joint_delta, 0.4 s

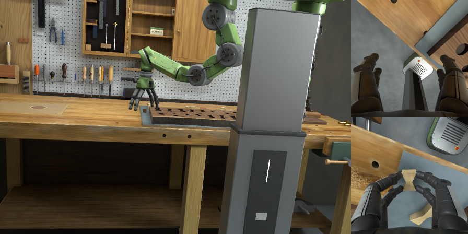R joints 30 -17 46 74 46 -129 -95, 400 -384 917, 0 0 -100, -36 93 0, 23, tips 18 -20 146, 18 19 146, -18 20 146, -18 -22 146. L joints 51 -27 69 66 52 -138 132, 310 479 983, -1 0 -100, 65 -76 0, 126, tips 18 74 147, 18 -74 147, -18 -74 147, -18 74 147. Torso joints 842. Base. Camera -1385 562 1315, 97 -14 -22, -13 -99 8

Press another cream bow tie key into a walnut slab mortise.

R499476578497562409563485t500508497i500488496m500488496r500513496 L500500500500500500501500 B500500500
